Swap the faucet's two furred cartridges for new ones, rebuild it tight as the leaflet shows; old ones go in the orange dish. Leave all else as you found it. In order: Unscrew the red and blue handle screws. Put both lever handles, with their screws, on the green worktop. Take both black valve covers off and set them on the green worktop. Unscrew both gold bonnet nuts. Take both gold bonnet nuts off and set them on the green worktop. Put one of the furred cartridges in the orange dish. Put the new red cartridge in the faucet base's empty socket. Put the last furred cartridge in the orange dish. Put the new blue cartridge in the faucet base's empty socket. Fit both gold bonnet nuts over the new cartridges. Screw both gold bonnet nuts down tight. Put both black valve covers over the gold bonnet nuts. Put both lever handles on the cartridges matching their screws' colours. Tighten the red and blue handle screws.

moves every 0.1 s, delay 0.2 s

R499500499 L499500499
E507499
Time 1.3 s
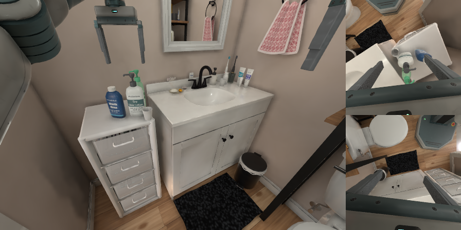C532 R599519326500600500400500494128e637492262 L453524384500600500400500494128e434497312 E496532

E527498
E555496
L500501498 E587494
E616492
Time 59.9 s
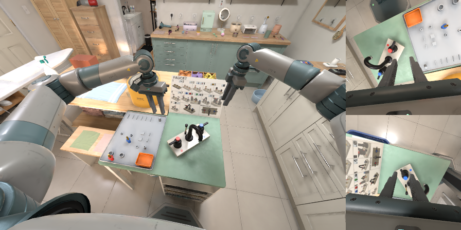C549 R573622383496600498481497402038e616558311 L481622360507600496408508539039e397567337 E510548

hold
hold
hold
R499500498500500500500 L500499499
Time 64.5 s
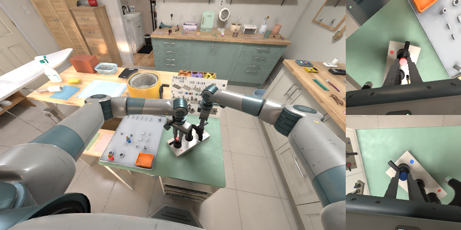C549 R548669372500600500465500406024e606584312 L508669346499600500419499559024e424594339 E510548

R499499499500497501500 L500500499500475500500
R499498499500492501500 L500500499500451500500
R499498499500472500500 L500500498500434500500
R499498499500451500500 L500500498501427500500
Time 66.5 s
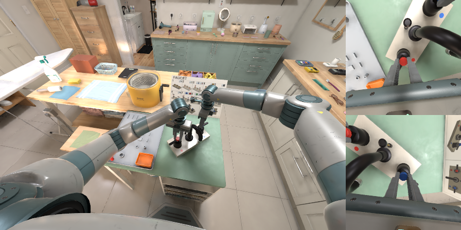C549 R548668372501600500525500597024e605575314 L508668347500600500599500486024e434629317 E510548

R499498500500426501500 L500499498500426500500e503502499
R499498500500427500500 L500499498500425500500e502500500
R499498499500427500500 L500499498500429500500e501500501
R499498499500426500500 L500499498500447500500e500498502
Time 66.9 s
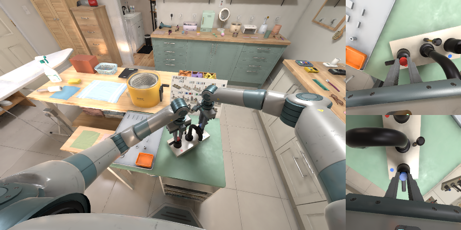C549 R548668372500600500435500576024e605573315 L508668347500600500568500573023e435631315 E510548

R499498499500429500500 L500499498500468500500e498497503
R499498499500447500500 L500499498500485500500
hold
hold
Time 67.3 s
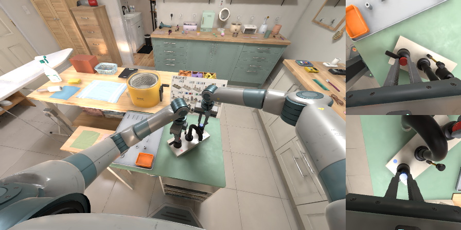C549 R548668372500600500402500517024e605572315 L508668346499600500537500593023e435630316 E510548

hold
hold
hold
R499498499500524500515 L500499498500502499515e497495505
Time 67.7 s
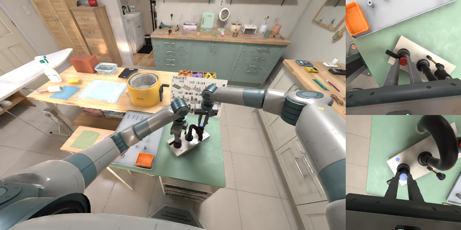C549 R548668372500600500400500508024e605572315 L508668346499600500535500594023e435630316 E510548

R499498499500547500500 L500499498500507499500e493489510
R500499499500566500500 L500498499500526500500e481467528
R500500499500572500500 L501498500500547500500e473442545
R501500500500574500500 L499499500500563500500e474436546
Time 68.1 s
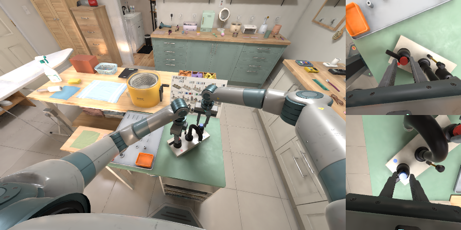C549 R548668372500600500417500556039e605572315 L509668346500600501550499586038e433627319 E510548

R500499500500574500500 L497499500499570500500
R500498499500574500500 L497499499498573500500
R500498498500573500500 L499498499499574500500
R500499498500573500500 L500499499499574500500
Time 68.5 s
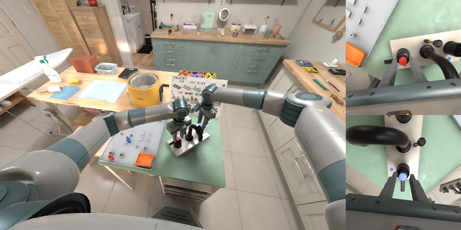C549 R548668372500600500489500599039e605574315 L508668346499600501597500524038e426609331 E510548

R500499498500574500500 L500499499499574500500
R500499499500574500500 L500499499499573500500
R500499499500574500500 L500499499499573499500
R499499499500573500500e498504500 L500499499499573499500
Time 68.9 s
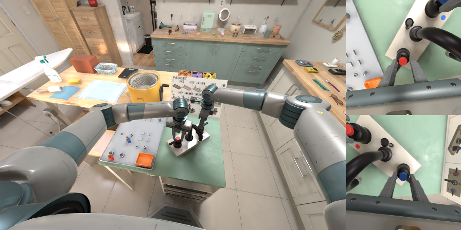C549 R548668372500600500559500581039e606576314 L508668346499600500587501451038e425601336 E510548

R500499499500574500500 L499499499500574500500
R500498499500574499500 L500499499500574500500
R500498499500574499500 L500499499500574500500
R500499498500573500500 L500499499499574500500
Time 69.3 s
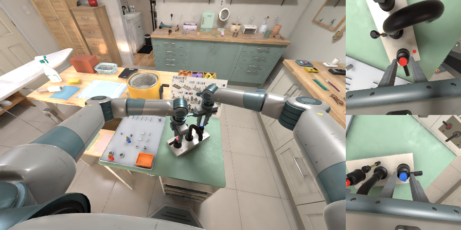C549 R548668372500600500600500508039e606577314 L508668346500600500520500402038e424593339 E510548

R500499499500573500500 L500499499499574500500
R500500499500574500500 L500499499499573500500
R500499499500574500500 L500499499500573500500
R500500498500574500500 L499499499500573500500
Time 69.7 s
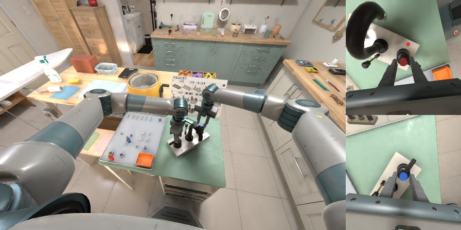C549 R548668372499600500572500430039e606580313 L509668346500600500439500421038e425587342 E510548

R499499499500574500500 L499499499500574500500
R499499498500571500500e496507500 L499499499500574500500
R500499499500554499500 L500499499500574500500
R500499499500533500500 L499499499500572500500
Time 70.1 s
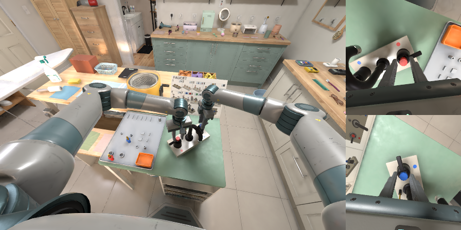C549 R548668372499600500494500400039e606583312 L508668346500600500400500494038e426581343 E510548

R499499499500515500500 L500499499500554500500
R500499499500506500461 L500499499500530500462
R500499499500500500500 L500499499500493500500
R500499499500495500500 L499499499500461500500
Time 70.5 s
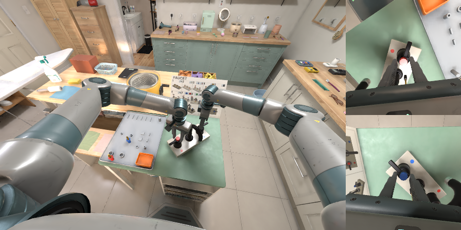C549 R548668372500600500465500406037e606584312 L508669346500600500418500557027e427577345 E510548

R499498499500478500500 L500499498500439500500e499512497
R499498499500456500500 L500499498500429500500
R499498500500439500500 L500499498500426500500
R499498500500430500500 L500499498500426500500
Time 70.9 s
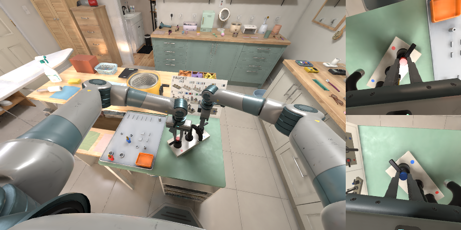C549 R548668372500600500485500401024e606583312 L508669346500600500400500506024e426580344 E510548

R499499500500427500500 L500499498500426500500
R499499500500425500500 L500499498500426499500
R499499500501425500500 L500498498500426499500
R499499500501425500500 L500498498500426499500
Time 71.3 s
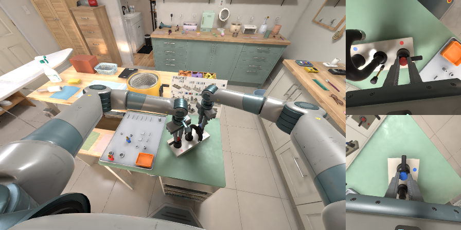C549 R548668372500600499562500422024e606581313 L508669347499600500430500428024e425586342 E510548

R499499500501426500500 L500498498500426499500
R499499500501426500500 L501498498500426499500
R499499500501425500500 L501498498500426499500
R499499500501425500500 L501498498500425500500e501519492
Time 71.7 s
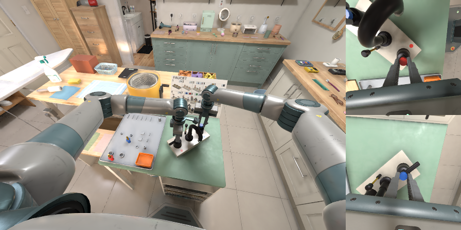C549 R548668372500600499600500506024e606578313 L508668346500600500519500402024e424593339 E510548

R499499500501425500500 L501498498500425500500
R498499500500425500500 L501498498501426500500
R498498500500425501500 L501498498501426500500
R498498500500425501500e496492504 L500498498501426500500
